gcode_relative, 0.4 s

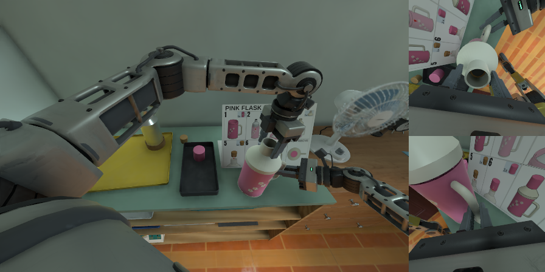R 520 -76 100, 7 88 -47, 100 -8 0, 14. L 468 -1 250, 0 0 -100, -77 -64 0, 62. Base. Head 28 43. Camera 113 39 569, 65 34 -68, 47 -88 0

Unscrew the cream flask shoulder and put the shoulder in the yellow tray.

T1 G91 G1 X0.0 Y0.0 Z0.0 A0.0 B0.0 C0.0 S0.0
T2 G91 G1 X-0.3 Y0.1 Z0.0 A0.0 B0.0 C3.0 S38.3
